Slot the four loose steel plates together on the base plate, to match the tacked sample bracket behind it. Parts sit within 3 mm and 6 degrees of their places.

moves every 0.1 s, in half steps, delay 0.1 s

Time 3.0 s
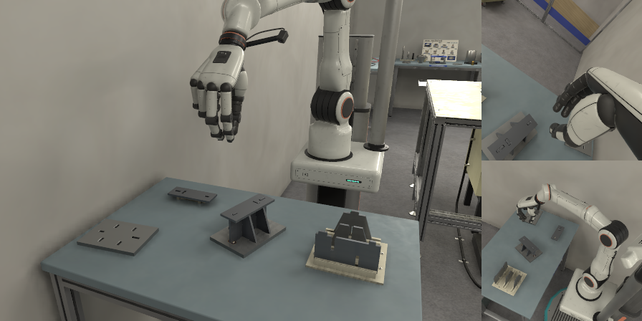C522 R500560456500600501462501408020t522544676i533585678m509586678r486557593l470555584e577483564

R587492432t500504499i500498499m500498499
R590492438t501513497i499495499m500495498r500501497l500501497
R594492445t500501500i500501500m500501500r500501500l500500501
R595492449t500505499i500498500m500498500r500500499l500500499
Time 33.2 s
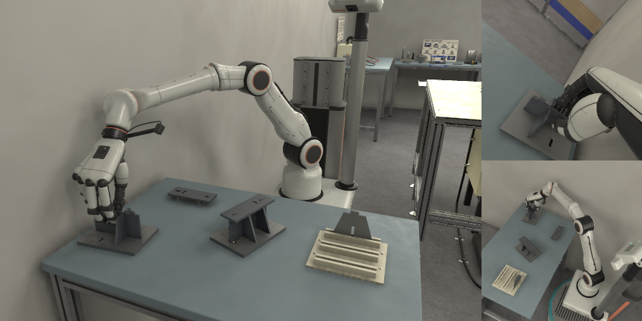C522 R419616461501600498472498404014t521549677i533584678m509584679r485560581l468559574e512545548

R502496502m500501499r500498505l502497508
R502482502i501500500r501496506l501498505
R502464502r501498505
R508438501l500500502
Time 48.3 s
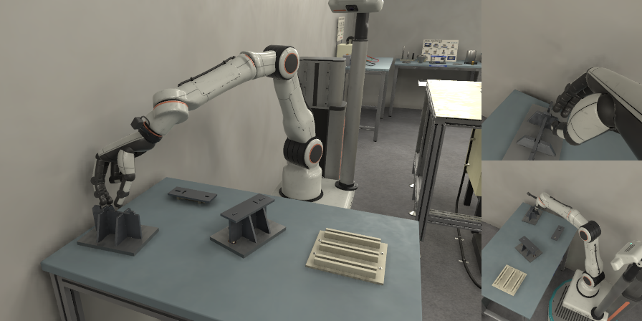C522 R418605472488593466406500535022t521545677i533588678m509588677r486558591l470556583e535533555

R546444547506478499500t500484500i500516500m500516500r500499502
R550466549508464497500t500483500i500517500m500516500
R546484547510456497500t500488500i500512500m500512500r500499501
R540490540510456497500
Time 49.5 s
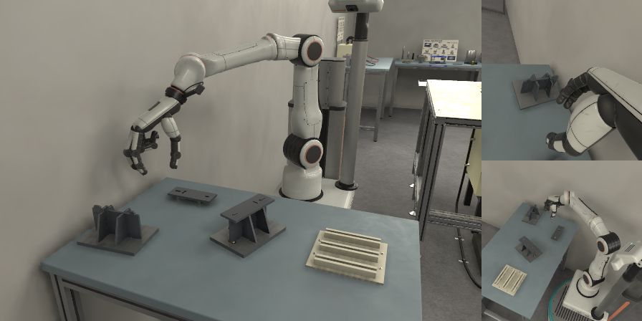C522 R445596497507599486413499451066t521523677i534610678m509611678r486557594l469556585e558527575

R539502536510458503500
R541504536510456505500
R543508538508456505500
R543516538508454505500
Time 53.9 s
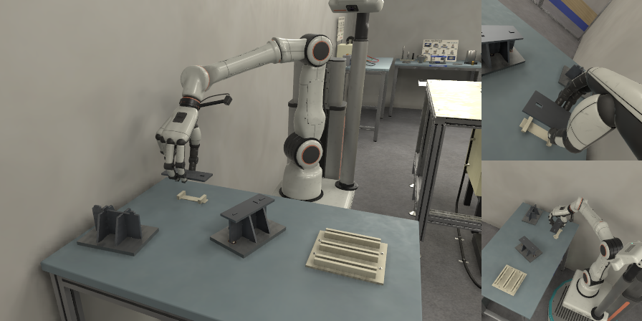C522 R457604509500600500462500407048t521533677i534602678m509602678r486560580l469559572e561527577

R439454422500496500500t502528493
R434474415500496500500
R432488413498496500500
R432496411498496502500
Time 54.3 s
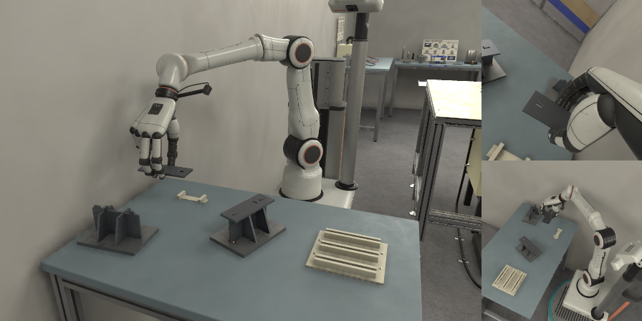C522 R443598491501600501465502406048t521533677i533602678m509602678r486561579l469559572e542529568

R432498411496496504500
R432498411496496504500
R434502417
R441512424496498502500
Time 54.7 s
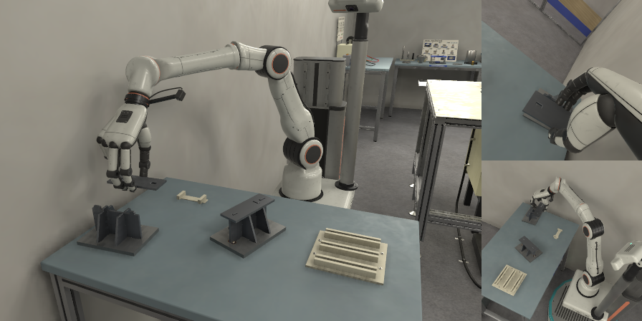C522 R428598472501600501468502405048t521533677i533602678m509602678r486561579l469559572e523537555

R450518435
R466522457498498504500
R482522478
R493516491
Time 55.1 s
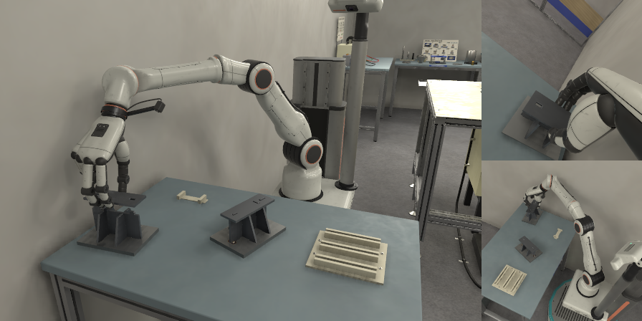C522 R421603461501600502469502405048t521533677i533602678m509602678r486561579l469559572e513544548

R498510498
R502504502
R502498502
hold
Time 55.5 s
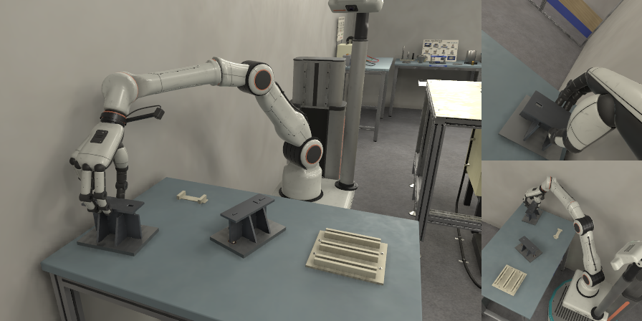C522 R420606461500600500469500405048t521533677i533602678m509602678r486561579l469559572e513545548

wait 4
R504494502
hold
hold
hold
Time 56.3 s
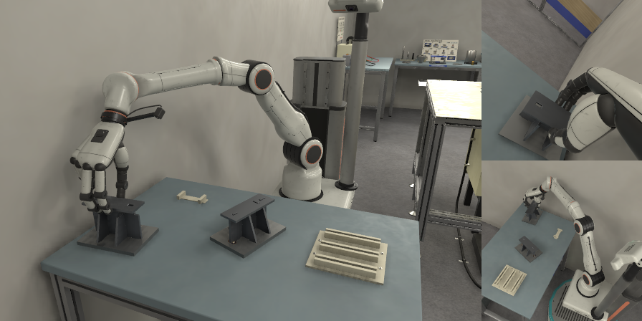C522 R420605461500600500469500405048t521533677i533602678m509602678r486561579l469559572e513545548

R504502502498500500500
R506508505
R504508504
R502508502
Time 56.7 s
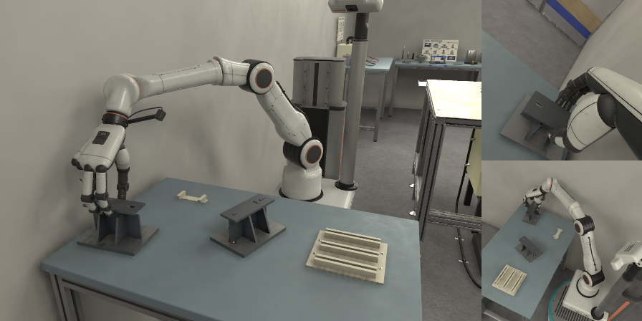C522 R420607461500600499469499405048t521533677i533602678m509602678r486561579l469559572e514544549

R502508500
R502506500
R502504502
R502504502
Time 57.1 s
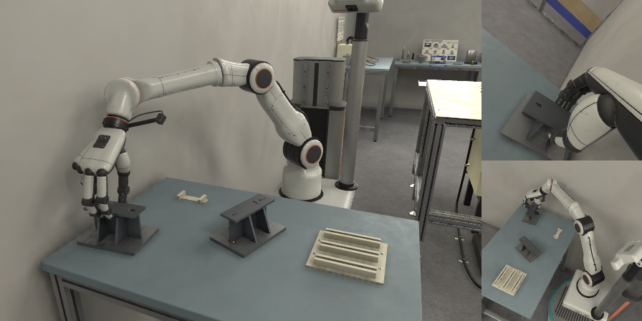C522 R420610461500600499469499405048t521533677i533602678m509602678r486561579l469559572e514544548

R502502502
R504500500
hold
hold
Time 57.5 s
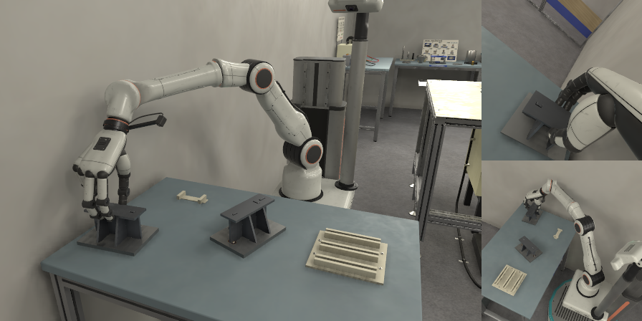C522 R420611461500600499469499405049t521532677i533602678m509603678r486561579l469559572e514544548

R502498502
hold
Rt501520495i499490498m500490497
Rt500507499i500496499m500497499
Rt500499500i500501500m500501500
Rt500499500i500501500m500501500
Rt500498500i500502500m500501500
Rt500498500i500502500m500502500
Rt500493500i500505500m500505500r500499502l500499502
Rt500492500i500506500m500507500
R502496500t500494500i500504500m500504500r500497508l501497507
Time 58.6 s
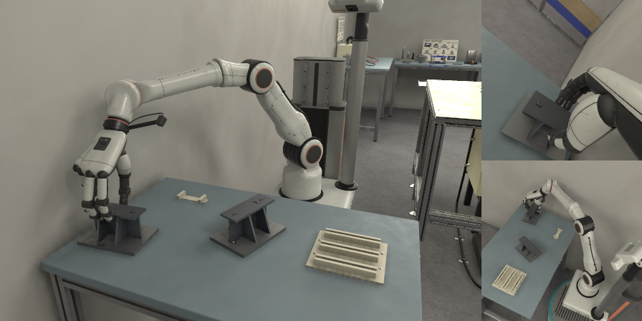C522 R420611461500600499469499405060t521526677i533608678m509608678r486560581l469559573e514544548

R502494500t500498500i500501500m500501500r500498506l501498505
R502482502l501497505
R502466502r500500503l501498504
R502436502
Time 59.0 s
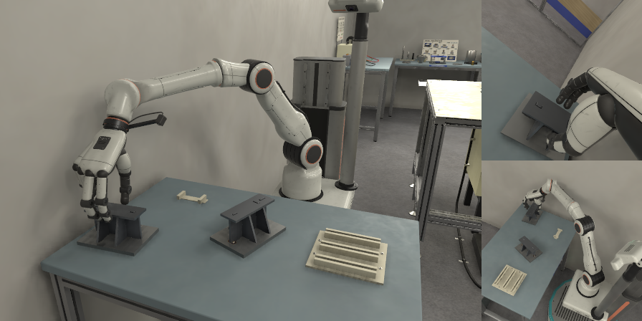C522 R420608461500600499469500405067t521522677i533610678m509611678r486558587l469555580e514544549

R508416505r500500503l501500503
R524408520r500500503
R541418536r500500503l500501502
R550436545r500500503
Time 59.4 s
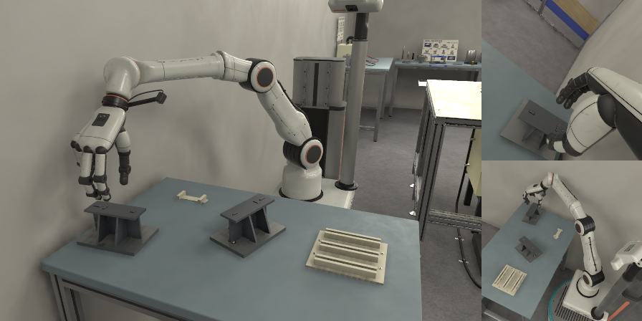C522 R423594463500600499469499405066t521522677i533610678m509610678r486558591l470554583e515542550

R552458547l500501501
R539476534
R524488520
R511498509
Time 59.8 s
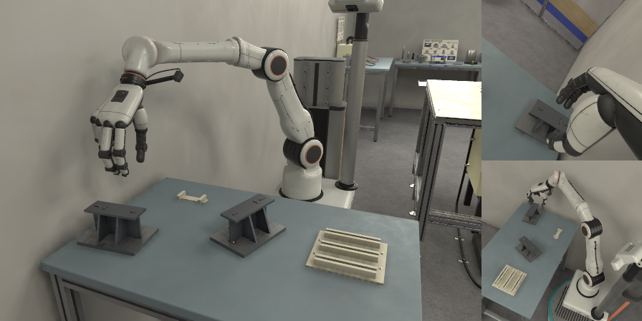C522 R433583472499600499469498405066t521522677i533610678m509610678r486558594l470555585e527535558

hold
hold
hold
hold
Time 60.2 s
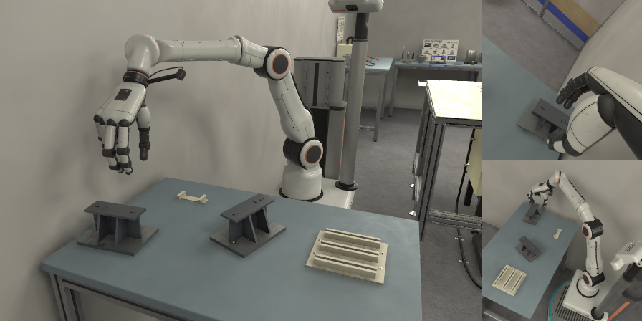C522 R433583473500600499469499405066t521522677i533610678m509610678r486558594l470555585e527535557

hold
hold
hold
hold
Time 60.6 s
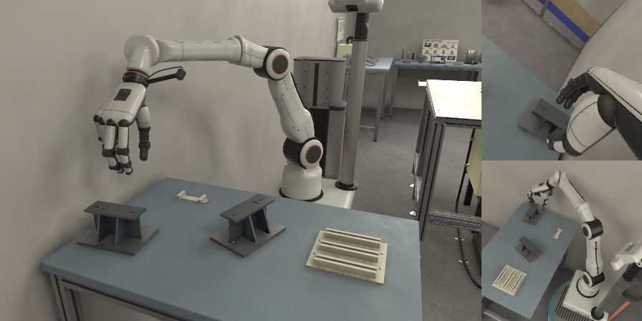C522 R433583473500600499469499405066t521522677i533610678m509610678r486558594l470555585e527535557

hold
hold
hold
hold
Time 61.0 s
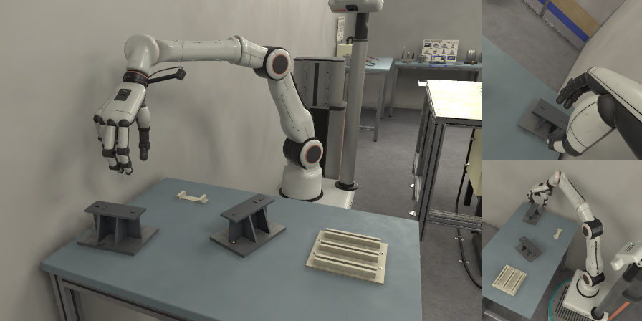C522 R433583473500600499469499405066t521522677i533610678m509610678r486558594l470555585e527535557

done
